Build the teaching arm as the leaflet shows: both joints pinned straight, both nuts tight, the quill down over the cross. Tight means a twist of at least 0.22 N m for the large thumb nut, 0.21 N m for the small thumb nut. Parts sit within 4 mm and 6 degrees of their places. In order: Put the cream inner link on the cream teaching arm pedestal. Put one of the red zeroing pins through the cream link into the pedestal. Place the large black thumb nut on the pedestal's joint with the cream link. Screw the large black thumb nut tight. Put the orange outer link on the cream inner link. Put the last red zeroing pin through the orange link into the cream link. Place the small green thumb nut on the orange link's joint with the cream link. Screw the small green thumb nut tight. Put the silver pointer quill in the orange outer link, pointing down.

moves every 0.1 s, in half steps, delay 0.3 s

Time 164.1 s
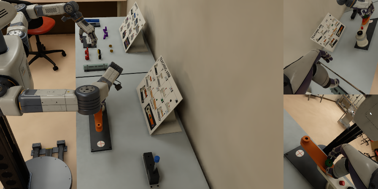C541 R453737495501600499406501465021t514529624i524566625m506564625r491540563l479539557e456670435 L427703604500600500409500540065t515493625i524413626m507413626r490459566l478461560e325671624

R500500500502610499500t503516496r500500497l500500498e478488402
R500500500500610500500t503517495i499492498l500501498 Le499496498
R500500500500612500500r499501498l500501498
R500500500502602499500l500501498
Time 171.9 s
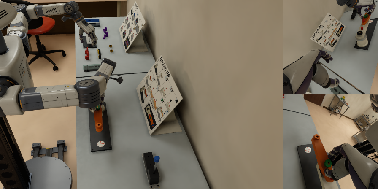C541 R453735495501600500437501422036t515522624i524572625m506572625r490541566l479540559e455667441 L426703604500600500409500540065t515493625i524413626m507413626r490459566l478461560e325672624

Rt500504500i500495500m500496500
Rt500499500i500501500m500496501
Ri500501500m500496501
R500500500500508500500m500495500
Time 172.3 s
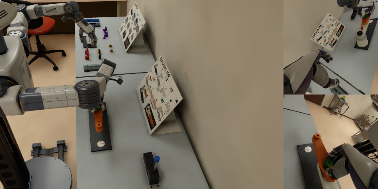C541 R453737495501600500437501422025t515527624i524566626m506567625r490541566l479540559e455668441 L426703604500600500409500540065t515493625i524413626m507413626r490459566l478461560e325671624

R502500499500546500500t500504499i500497499m500498499e502502479
R502500499500588500500t501510498i499494499m500497498r500500498l500500499
R502500499500608500500t501512497i499494498m500496497r500500497l500500497e503512430
R501500498500612500500t503512497i499494498m500495497e499506419 Le499500498
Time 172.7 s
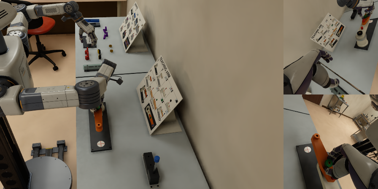C541 R453737495501600500432501427024t515526624i524567626m506563626r490541566l479540559e455668441 L426703604500600500409500540065t515493625i524413626m507413626r490459566l478461560e325672624

R501502498501612502500t503514497i499493498m500494498r500500497l501500498
R501500498502612501500t504515496r500500497l501501498e488500401
R501500498502614499500t505517495i499492498m500493498l500500498
R499500496500614500500r500500497l500500498e476482403
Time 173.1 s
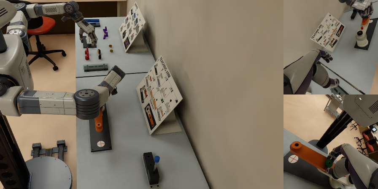C541 R453737495501600499401501486020t513528624i524565625m506562624r490540563l479540557e456670429 L427703604500600500409500541065t515493625i524413626m507413626r490459566l478461560e325670624

R499500496500614500500l500500498e470468411 Le501502502
R498500499502610499500m499493497r499501497l500501498e469450430
R498500499502590499500
R496500499502568501500
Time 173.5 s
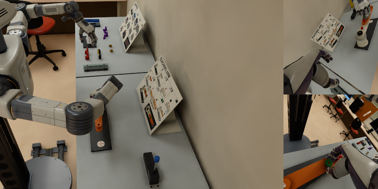C541 R453737495501600498430502572019t513529624i524565625m507562625r491540560l479540554e452668408 L427703604500600500409500540065t515493625i524413626m507413626r490459566l478461560e325670624

R496500501502558499500r500501499l500501498e488422508
R496500501502556499500e487390541
R497500503500544500500
R496500501500530500500t505517496m500495498r500501499e485418556
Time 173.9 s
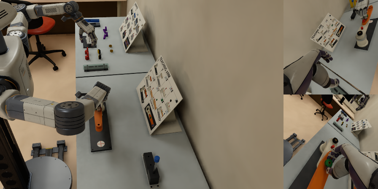C541 R453737496500600499485501599019t513529624i524564625m506561625r490541557l478541552e447658399 L427703604500600500409500540065t515493625i524413626m507413626r490459566l478461560e325671624

R496500501500524500500
R494500502501522502500
R494500502501524502500
R496500501500526500500t507518495
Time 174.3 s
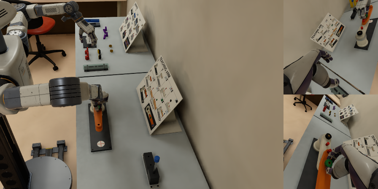C541 R454737496500600499515501599019t513529624i524564625m506561624r490542556l478542551e445637408 L426703604500600500409500540065t515493625i524413626m507413626r490459566l478461560e325670624

R496500501500524500500
R497500503500524500500
R497502503500526500500
R495502504500550500500e512546492
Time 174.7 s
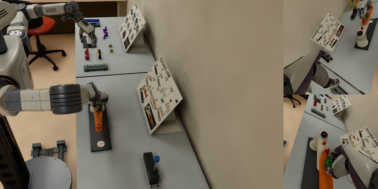C541 R453737495499600499530501595019t513529624i524564625m506562625r490543556l478542551e445641405 L427703604500600500409500540065t515493625i524413626m507413626r490459566l478461560e325671624

R497502503500580500500
R497500503499600498500e529544544
R497500505499608498500e534528580
R497502505499612498500i498490497
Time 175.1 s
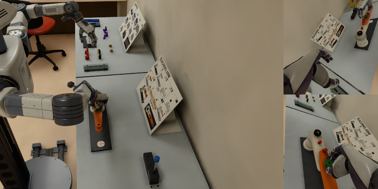C541 R454737495499600499553501585019t514529624i524565625m506561625r490543556l478542551e447649401 L426703604500600500409500540065t515493625i524413626m507413626r490459566l478461560e325670624

R499502504499614498500e527524609
R499500504499612498500
R500500506499612498500e513532594
R500500506498584501500
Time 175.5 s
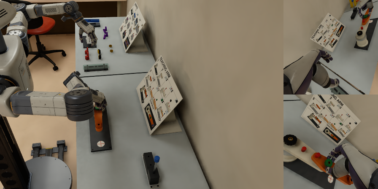C541 R454737495499600500599501512019t515529624i524565625m506561624r490543556l478542551e453657415 L426703604500600500409500540065t515493625i524413626m507413626r490459566l478461560e325670624

R501500504498538501500
R501500504499510498500
hold
R503502503500500500500
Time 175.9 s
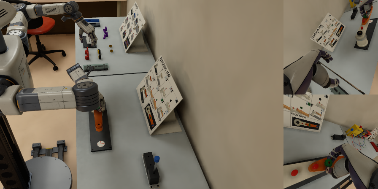C541 R453737495499600501585501447019t514529624i524565625m506561625r490543556l478542550e455663433 L426703604500600500409500540065t515493625i524413626m507413626r490459566l478461560e325670624

Rm500496499
Rt505516495i498491497
R503500503t502508498i499495499m500498499
R503498503t500499500i501500500m500500499
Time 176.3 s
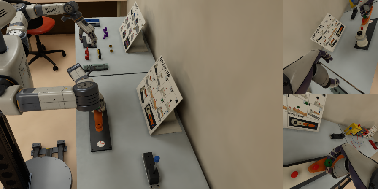C541 R453737495500600501584501446019t515529624i524565625m506561625r490543556l478542550e455664434 L426703604500600500409500540065t515493625i524413626m507413626r490459566l478461560e325670624

R501494504t500498500i500502500m500502500
R501490504t500496500i500504500m500504500
R501490504500472500500t501493500i499508500m500509500r500499502l500499502
R501494502500430500500i500505500m501510500r500499504l500499503e495470454
R501498498500404500500t501497500m501507500r500497505l501498506
R501500498500396500500m500502500r500499506l500499504e486472408
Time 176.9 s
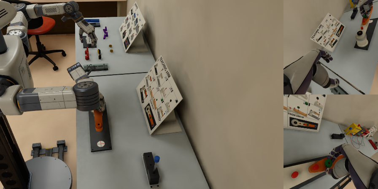C541 R454737495499600501584501446024t514527624i524567625m506564625r490543556l478542550e455663434 L426703604500600500409500540065t515493625i524413626m507413626r490459566l478461560e325670624

R502500499502392499500m500499500l500500502
R500500500502392499500r500501503l500500502e472484398
R500500500500394500500r500500502
R500500500500398500500r500500502e469474430
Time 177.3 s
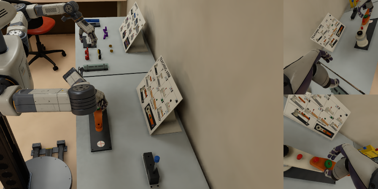C541 R454736496499600500600501506037t515521624i524572625m506574625r490540562l478540556e454658420 L426703604500600500409500540065t515493625i524413626m507413626r490459566l478461560e325671624

R500500500502414501500l500500502
R501498502502438501500
R502498501502456501500e490464503
R501500502502462501500l501499501e491448519
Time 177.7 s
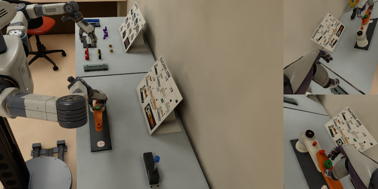C541 R453736496499600498573502568037t515521624i524572625m506572625r490540565l478540558e448653402 L426703604500600500409500540065t515493625i524413626m507413626r490459566l478461560e325670624

R500500500500464500500
R500500500500464500500
R502498501500466500500e498482515
R502500501500466500500
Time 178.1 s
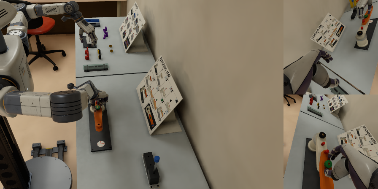C541 R453736496499600500533501594037t515521624i524572625m506572625r490541566l478539560e445644402 L426703604500600500409500540065t515493625i524413626m507413626r490459566l478461560e325670624

R499502498500466500500
R501500498502464499500
R499500498500464500500
R498500501500464500500
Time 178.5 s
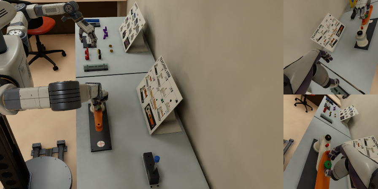C541 R453735496500600499508501600037t515521624i524572625m506572625r490541566l479539560e445642404 L426703604500600500409500540065t515493625i524413626m507413626r490459566l478461560e325671624

R499500502500450500500
R500500500500428500500
R500502500500410500500e524558541
R500502500500400500500 Le501502502
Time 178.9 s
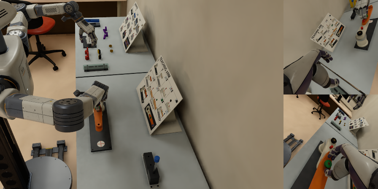C541 R453735496500600499482501598037t515521624i524572625m506572625r490541566l479539560e447655398 L426703604500600500409500540065t515493625i524413626m507413626r490459566l478461560e325671624

R499500502500396500500e526522582
R499500502498394501500 Le500504500
R499498502498394499500
R500500500499394498500
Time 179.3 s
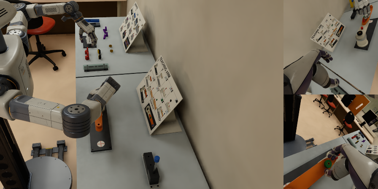C541 R453735495500600500428501569037t515521624i524572625m506572625r490541566l479539560e452667406 L427703604500600500409500540065t515493625i524413626m507413626r490459566l478461560e325670624

R499504498498394499500e507504588
R502500499498394499500
R502500499498394499500e498486573
R502500499499394498500
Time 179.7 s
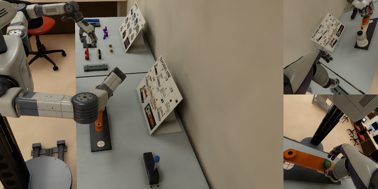C541 R452735495500600501400500497037t515521624i524572625m506572625r490541566l479539560e455670425 L426703604500600500409500540065t515493625i524413626m507413626r490459566l478461560e325671624

R500500500499410496500e496482543
R500500500497452497500
R501500498498486499500
R504502499499498498500
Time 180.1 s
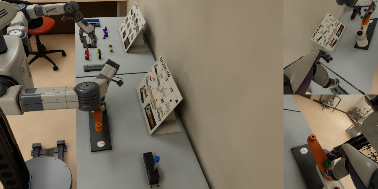C541 R453735495499600501432500427037t515521624i524572625m506572625r490541566l479539560e455668440 L426703604500600500409500540065t515493625i524413626m507413626r490459566l478461560e325671624

hold
hold
R498506501t500505500i500495500m500496500
R498512501
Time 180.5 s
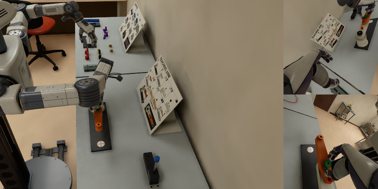C541 R453735495500600500449500414037t515521624i524572625m506572625r490541566l479539560e455667443 L426703604500600500409500540065t515493625i524413626m507413626r490459566l478461560e325671624

Rt500505500i500495500m500496500
R499504498t500504500i500495500m500496500
Rt500504500i500495500m500496500
R500500500t500499500i500495500m500496500
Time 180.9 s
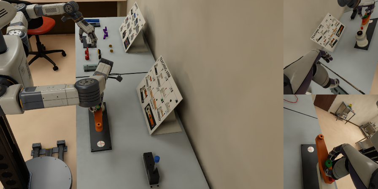C541 R453737495501600500449500414030t515525624i524569625m506569625r490541566l479539560e455668443 L426703604500600500409500540065t515493625i524413626m507413626r490459566l478461560e325671624

Ri499500500m500496501
R500500500500506500500m500496500
R501500502500544500500t500502500i500497500m500499500e501504483
R501502502500582500500t501511498i500493498m500497498r500500499l500500499
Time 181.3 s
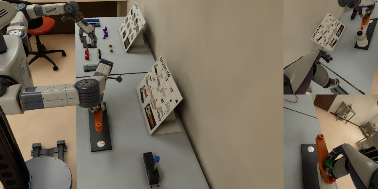C541 R453737495501600500449500414024t515526625i524565626m506565625r490541566l479539560e455668443 L426703604500600500409500540065t515493625i524413626m507413626r490459566l478461560e325671624

R502502501502600499500t501518495i499490497m500494497r500500497l500500497e504512449
R500502500502604499500t502521493i498488496m500491496l501500497
R500500500501604502500t503523493i497487496m499490496r500500497e499506425
R500500500501606502500t504525491i497486495m499489495r500500497l501501497
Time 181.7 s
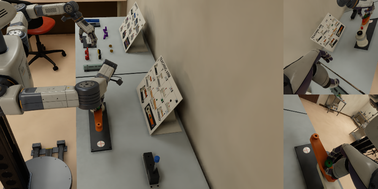C541 R453737495501600500431500427023t515526625i524565626m506563626r490540566l479539560e455669439 L426703604500600500409500540065t515493625i524413626m507413626r490459566l478461560e325671624

R500500500502606499500
R500498500502604499500m500490496r500500497l500500498e483492405
R500498500502602499500r500500497l500500498
R500500500500604500500e474474418
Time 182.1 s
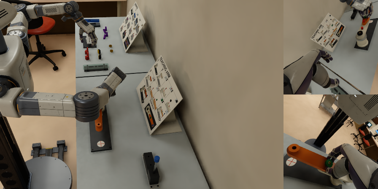C541 R453737495500600499400501506019t514528624i524563625m506562625r490540562l479539556e455671424 L427703604500600500409500540065t515493625i524413626m507413626r490459566l478461560e325671624

R500500500500602500500t505525492r500501498l500501498
R500498500502598499500e474446447
R500498500502576499500
R500500500502554499500t505525491r499501499l500501499
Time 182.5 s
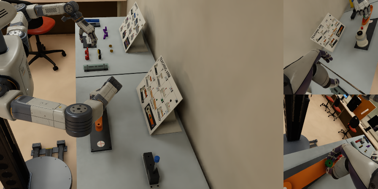C541 R453737495500600499426501568019t514528624i524563625m506562625r491540559l479540554e451668405 L426703604500600500409500540065t515493625i524413626m507413626r490459566l478461560e325671624

R500500500499542498500e491438511
R498500501499538498500e491418532
R500500500500538500500r500501499l500501499e490420538
R500500500500538500500e492442531
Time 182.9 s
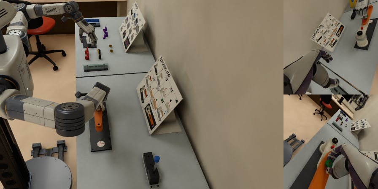C541 R453737496499600500485500599019t514528624i524563625m506561625r490541557l479541552e447657398 L426703604500600500409500540065t515493625i524413626m507413626r490459566l478461560e325670624

R498500501498536501500e498488507
R498500501498536501500e504534478
R498500501500536500500e506562465
R498500501500538500500e507568467
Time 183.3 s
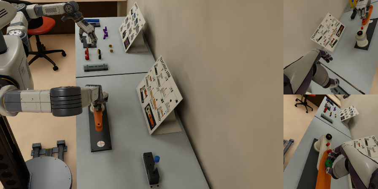C541 R453737496500600500514500599019t514528624i524563625m506561625r490542556l478542551e445642404 L426703604500600500409500540065t515493625i524413626m507413626r490459566l478461560e325671624

R498500501500540500500e507566479
R498500501499558498500
R498500501498582499500
R498500501500598500500
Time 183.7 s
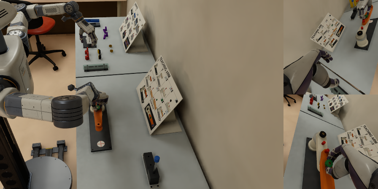C541 R453737496499600500540501592019t514528624i524563625m506562625r490543556l478542551e446652398 L427703604500600500409500540065t515493625i524413626m507413626r490459566l478461560e325671624

R498500501500606500500e533526584
R500500500498606499500
R500500500498604499500t507525491e525512607
R498500501498576499500
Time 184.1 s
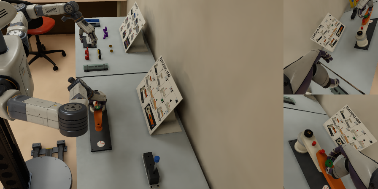C541 R453737496499600500582501557019t513528624i524563625m506562625r490543556l478542551e450663402 L426703604500600500409500540065t515493625i524413626m507413626r490459566l478461560e325671624

R500498500498534499500
Rt511524492m499488495
hold
hold
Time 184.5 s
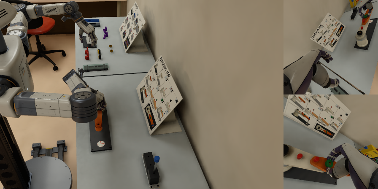C541 R454737495500600501600500496019t512529624i524562625m506563625r490543556l478542551e455665421 L426703604500600500409500540065t515493625i524413626m507413626r490459566l478461560e325671624

hold
Rt511525491
R499498498
hold
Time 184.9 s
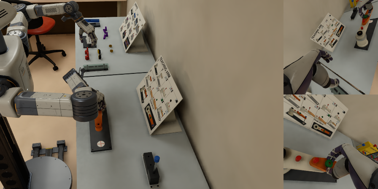C541 R454737495500600501599500489019t512529624i524562625m506562625r490543556l478542551e455666422 L426703604500600500409500540065t515493625i524413626m507413626r490459566l478461560e325671624

hold
R500498500501536502500e504504528
R500498500501566502500e505500555
R501498502500550500500t511525491i497485495m500492496
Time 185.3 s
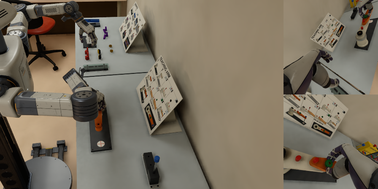C541 R454737495500600500599500489019t513529624i524563625m506562625r490543556l478542551e455666422 L426703604500600500409500540065t515493625i524413626m507413626r490459566l478461560e325671624

R501498504498520499500
hold
Rt514525491
Rt511519494i497489496m500494497
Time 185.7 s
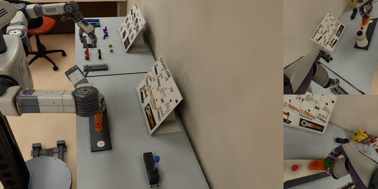C541 R454737495500600501592501460018t512529624i525563625m505560624r490543556l478542551e455666429 L426703604500600500409500540065t515493625i524413626m507413626r490459566l478461560e325670624

Rt504507499i499496499m500498499
R501496504t500499500i500501500m500501500
Rt500497500i500503500m500503500
Rt501495500i500505500m500505500
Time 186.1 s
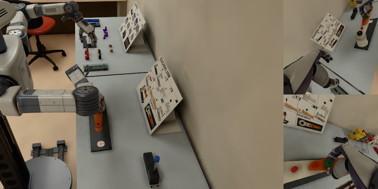C541 R454737495500600500591500458018t512529624i525563625m506560624r490543556l478542551e455666430 L426703604500600500409500540065t515493625i524413626m507413626r490459566l478461560e325670624

Rt503492500i499509500m500510500r500500503l500498504
Rt504495500i499507500r500499504l500499503
Ri499503500r500498507l501498505
Rt502501501l500500503
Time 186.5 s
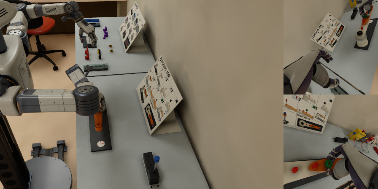C541 R454737495500600500591500458025t511525624i525566625m506564624r490543556l478542551e455666430 L426703604500600500409500540065t515493625i524413626m507413626r490459566l478461560e325670624

Rm501500501r500501503l500500503
R499496498t500501500r500500502l500500502
R500482500r500500502e499470496
R500466500l500500501e494446502
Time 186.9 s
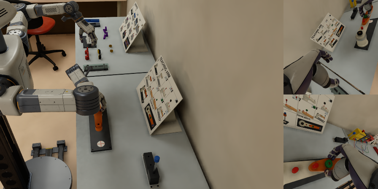C541 R454737495500600500591500458037t515520624i524572625m506573625r490540563l478540556e455666431 L426703604500600500409500540065t515493625i524413626m507413626r490459566l478461560e325670624

R500448500r500499501e493444496
R498438501l501500501e490444495
R500458500e491458498
hold
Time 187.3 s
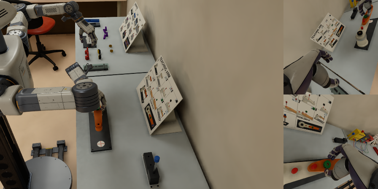C541 R454734495500600500591500458036t515521624i524572625m507572626r490541565l478540558e455660431 L426703604500600500409500540065t515493625i524413626m507413626r490459566l478461560e325671624

Rl500499501
hold
R500500500
hold
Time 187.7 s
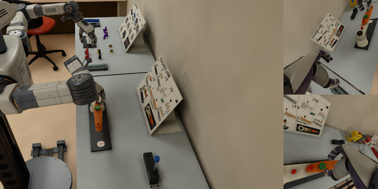C541 R454724495500600500591500458036t515521624i524572625m507572626r490540566l479540559e453652430 L426703604500600500409500540065t515493625i524413626m507413626r490459566l478461560e325671624

R498504501500490500500
R498514501502476499500
R500524500502466501500
R499530498501460502500
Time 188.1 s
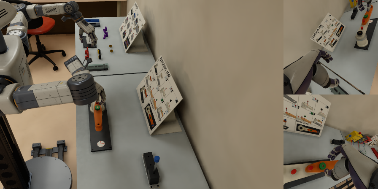C541 R454724495500600500591500459036t515521624i524572625m507572626r490540566l479539560e453652430 L426703604500600500409500540065t515493625i524413626m507413626r490459566l478461560e325671624

R499532498500460500500
R498532501499462498500e500510477
R499528502500462500500e497504476
R501522502500462500500e496504472
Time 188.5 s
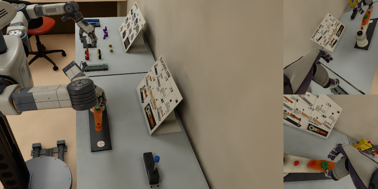C541 R454730495499600500599501484036t515521624i524572625m507572626r490540566l479539560e453654425 L426703604500600500409500540065t515493625i524413626m507413626r490459566l478461560e325671624

R502518501502462499500e496504464
R500512500502460499500
R500508500500470500500
R500502500500486500500
